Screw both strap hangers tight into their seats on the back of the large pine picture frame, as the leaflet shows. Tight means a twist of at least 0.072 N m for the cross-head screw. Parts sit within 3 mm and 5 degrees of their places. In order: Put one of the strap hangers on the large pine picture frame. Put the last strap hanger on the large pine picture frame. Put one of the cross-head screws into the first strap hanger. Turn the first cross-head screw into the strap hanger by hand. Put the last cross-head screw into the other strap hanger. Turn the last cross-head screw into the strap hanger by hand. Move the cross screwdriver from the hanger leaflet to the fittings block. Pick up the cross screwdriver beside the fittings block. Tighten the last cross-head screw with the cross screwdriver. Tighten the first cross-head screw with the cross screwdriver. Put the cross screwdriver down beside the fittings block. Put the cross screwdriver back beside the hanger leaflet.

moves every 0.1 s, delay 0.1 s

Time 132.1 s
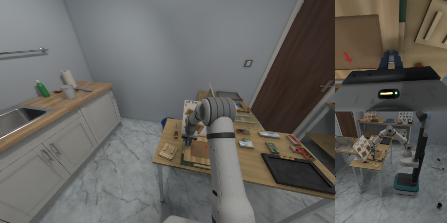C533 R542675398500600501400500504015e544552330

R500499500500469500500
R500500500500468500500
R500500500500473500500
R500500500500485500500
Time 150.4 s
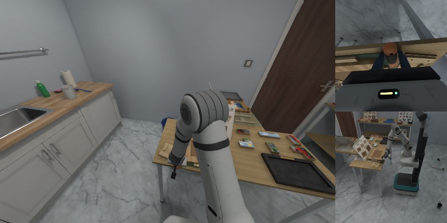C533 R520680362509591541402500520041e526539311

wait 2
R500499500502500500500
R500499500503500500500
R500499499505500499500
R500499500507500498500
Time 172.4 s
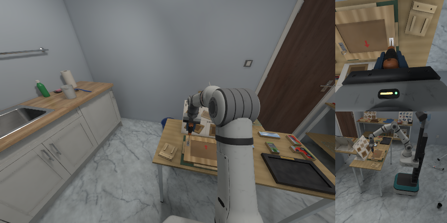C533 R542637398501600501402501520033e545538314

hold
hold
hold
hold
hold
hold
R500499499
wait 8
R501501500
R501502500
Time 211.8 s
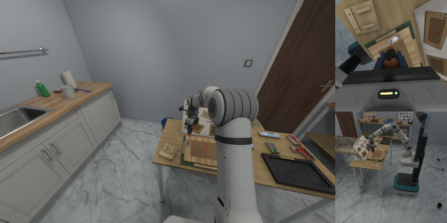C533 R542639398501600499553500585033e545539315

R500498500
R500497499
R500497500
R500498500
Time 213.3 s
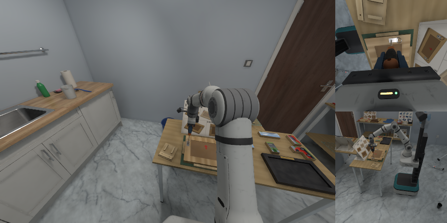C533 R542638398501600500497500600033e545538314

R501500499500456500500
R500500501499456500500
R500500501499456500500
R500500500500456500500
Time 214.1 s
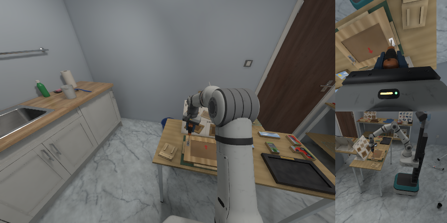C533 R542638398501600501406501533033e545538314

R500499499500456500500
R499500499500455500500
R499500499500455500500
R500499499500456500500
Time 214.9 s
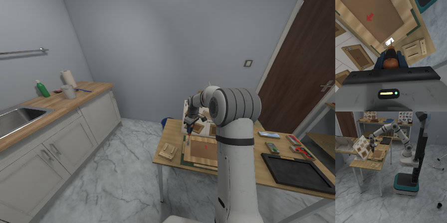C533 R542638397499600501442501419033e545538314

R500499500500482500500
R500499500
hold
hold
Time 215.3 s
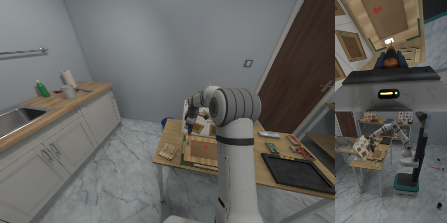C533 R542638397499600501455501411033e545538314

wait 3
R500500500
hold
R501500501
hold
R500499500
hold
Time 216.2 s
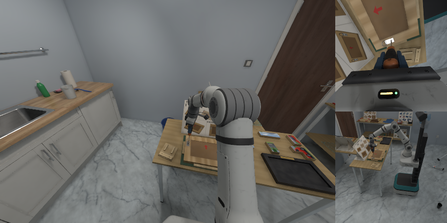C533 R542638398499600501455501411033e545538314

hold
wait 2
R500501500
R500502500
R500503500
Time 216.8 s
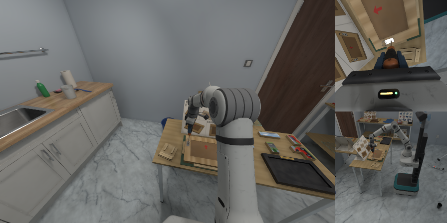C533 R542638398499600501455501411033e545538314

R500502499
R500502500
R500502500
R500503500
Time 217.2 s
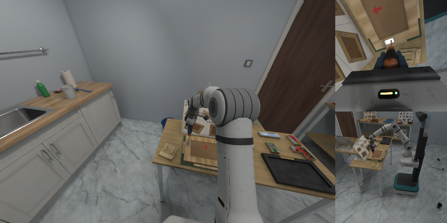C533 R542639398499600501455501411033e545538315

hold
R500502500
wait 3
R500503500
hold
R500504500
R500504500500502500500
R500504500500511500500
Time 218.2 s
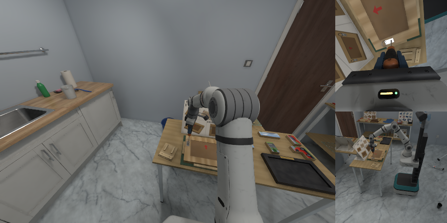C533 R542639398499600501454501411033e545538315

R500504500500521500500
R500504500500526500500
R500504500500528500500
R500504500500528500500
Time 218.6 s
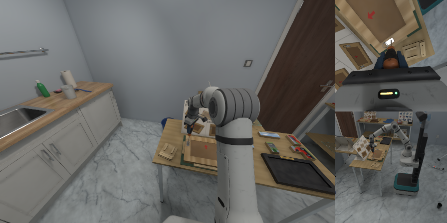C533 R542639398500600502427501431033e545538314

R500504500500528500500
R500504501499528500500
R500504501499528500500
R500504500500528500500
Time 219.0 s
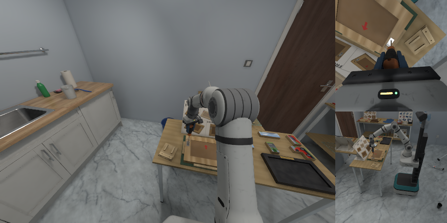C533 R542639398500600501406501465033e545539315

R501504500500528500500
R501504500500528500500
R500504500500528500500
R501504500500528500500
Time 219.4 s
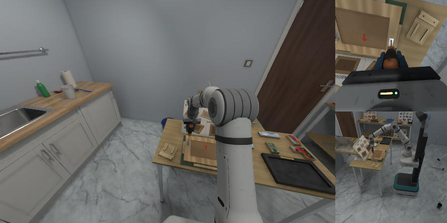C533 R542639398501600501400501504033e545539315

R501504499500528500500
R500504499500528500500
R500504499500528500500
R500504499500528500500
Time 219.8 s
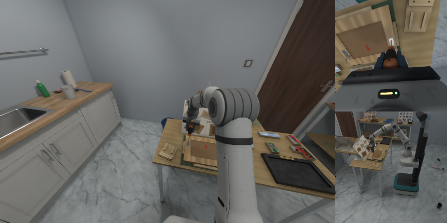C533 R542639398501600501410500543033e545538315

R500504501499528500500
R500504500499528500500
R500504500499528500500
R500504499500528500500
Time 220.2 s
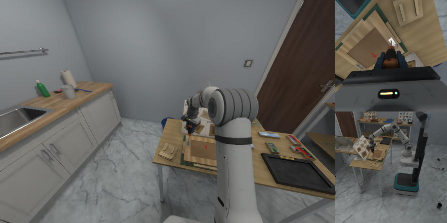C533 R542639398501600500434501575033e545539315

R500504499500528500500
R500504499500528500500
R500505499500528500500
R500504501499528500500
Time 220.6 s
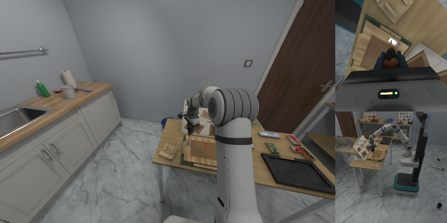C533 R542639398501600500468500595033e545539315

R500504500499528500500
R500504499500528500500
R500504499500528500500
R500504501499528500500
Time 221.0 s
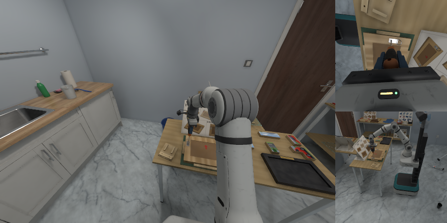C533 R542639398501600500508500600033e545539315

R500504501499528500500
R500504499500528500500
R500503499500526500500
R500500499500515500500
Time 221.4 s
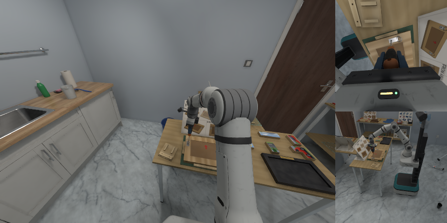C533 R542639398501600499545500589033e545539315

R500499499500503500500
R500498499500497500500
R500498499500496500500
hold
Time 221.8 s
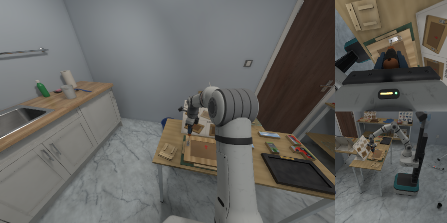C533 R542639397501600499546500589033e545539315

R500498500500499500500
R500497500
R500497500
hold
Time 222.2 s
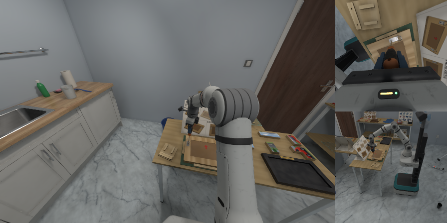C533 R542638397501600499545500589033e545538314

hold
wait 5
R500500500500490500500
R500500500500473500500
R500499500500461500500
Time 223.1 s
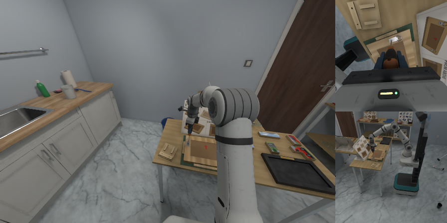C533 R542638398501600499535500594033e545538314

R500499499500457500500
R500499499500456500500
R500500500500456500500
R500500502499456500500
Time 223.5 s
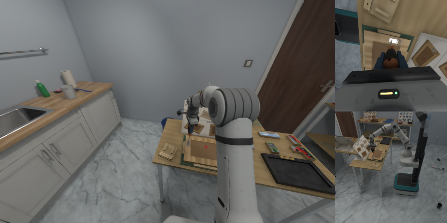C533 R542638398501600500474500597033e545538314

R500500501499456500500
R500499500500456500500
R501499498501456500500
R501499500500456500500
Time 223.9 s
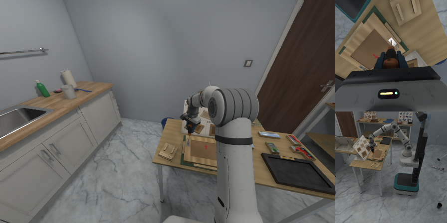C533 R542638398501600500422501562033e545538314

R501500500500456500500
R500500500500456500500
R500499499500456500500
R500499499500455500500
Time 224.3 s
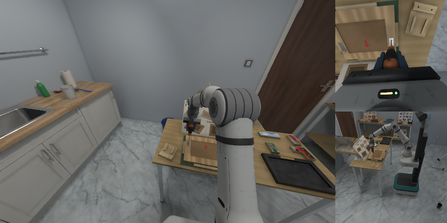C533 R542638398500600501400500503033e545538314

R501500500500455500500
R501500500500456500500
R500499500500456500500
R499500500500456500500
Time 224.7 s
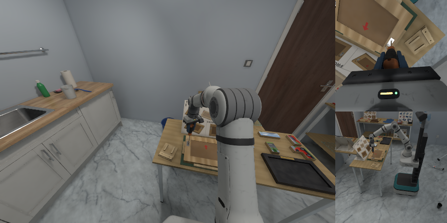C533 R542638398500600501418500442033e545538314

R500500500500456500500
R500500500500465500500
R500499500500482500500
hold
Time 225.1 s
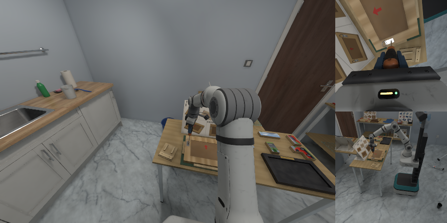C533 R542638397499600501461500408033e545538314

hold
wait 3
R499500500
hold
hold
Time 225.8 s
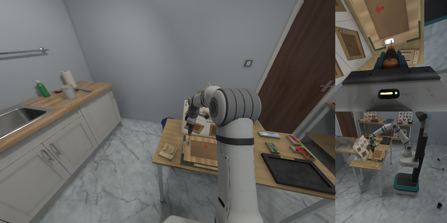C533 R542638398499600501462500408033e545538314

R499499500
hold
hold
hold
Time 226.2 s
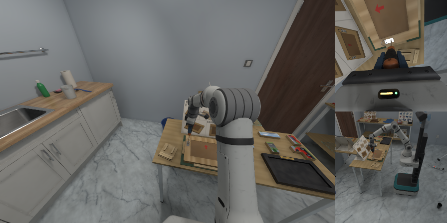C533 R542638398499600501461500408033e545538314

hold
hold
hold
hold
R501500500
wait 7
R500500499
R500501499
R500502500
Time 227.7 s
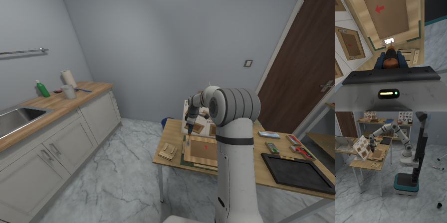C533 R542638397499600501461500408033e545538314

R500502500
R500502500
R500502500
R500503500
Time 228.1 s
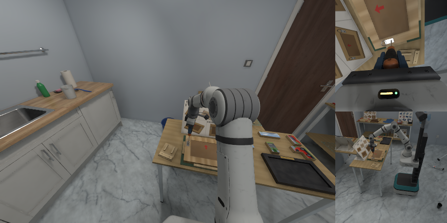C533 R542639398499600501461500408033e545538314

hold
R501502500
hold
R500502500
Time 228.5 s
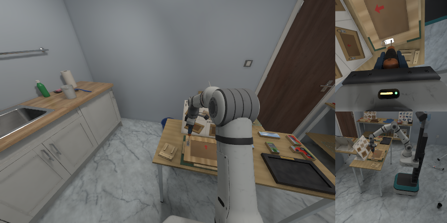C533 R542639398499600501461500408033e545539315

R500502500
hold
R500503500
hold
R500504500
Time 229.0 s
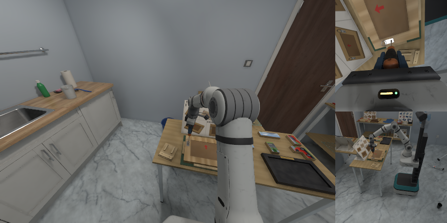C533 R542639398499600501461500408033e545539315

R501504500500506500500
R501504500500516500500
R501504500500524500500
R499504500500528499500
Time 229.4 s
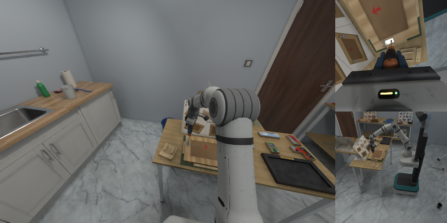C533 R542639398499600501444500417032e545538315

R499504500500528499500
R501504500500528500500
R500504500500528500500
R501504501499528500500
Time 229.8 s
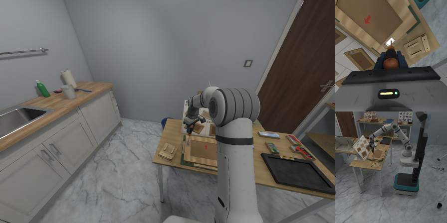C533 R542639398499600502416500446032e545538314

R501504501499528500500
R500504500500528500500
R499504500500528499500
R499504500500528499500
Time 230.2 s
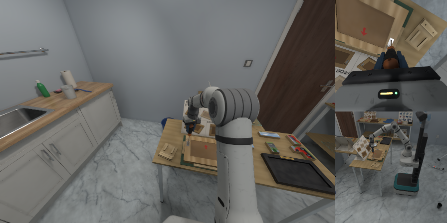C533 R542639398501600501402501482032e545539315

R500504500500528500500
R502504500500528501500
R500504500500528500500
R500504500500529500500
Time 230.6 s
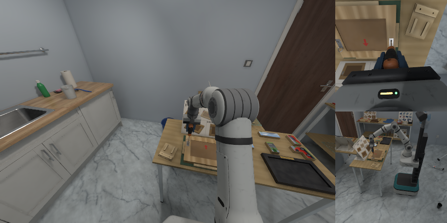C533 R542639398501600501402500522032e545539315

R501504500500528500500
R500504500500528500500
R500504499500528500500
R500504499500528500500
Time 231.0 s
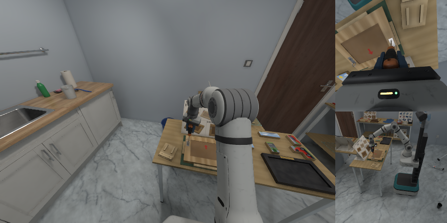C533 R542639398501600501422500563032e545539315

R500504499500528500500
R500504501499528500500
R500504501499528500500
R500504499500528500500
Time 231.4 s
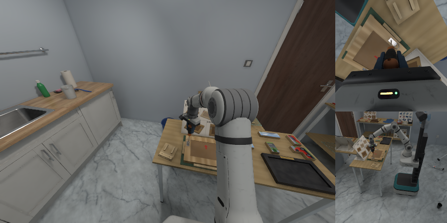C533 R542639398501600500448501586032e545539315

R500504500500528500500
R500504499500528500500
R500504499500528500500
R500504499500528500500
